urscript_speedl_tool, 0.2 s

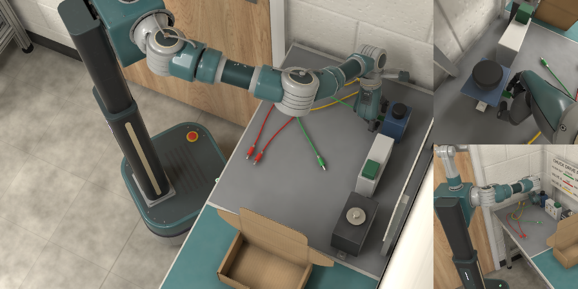R 307 1807 970, 40 91 8, -45 27 -85, 15, tips 18 27 107, 17 69 108, 6 44 69, -10 41 61, -22 40 55. Base. Camera 1845, -9 89 45, 99 10 0

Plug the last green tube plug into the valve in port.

speedl(in_tool([-0.001, -0.006, -0.019, 0.00, 0.00, 0.00]), a=5)
rq_move(218)
set_thumb([0.000, 0.000, 0.000])
set_index([0.000, 0.000, 0.000])
set_middle([0.000, -0.001, 0.009])
set_ring([0.000, 0.000, 0.000])
set_little([0.002, -0.006, 0.008])
set_base([0.000, 0.000, 0.00])
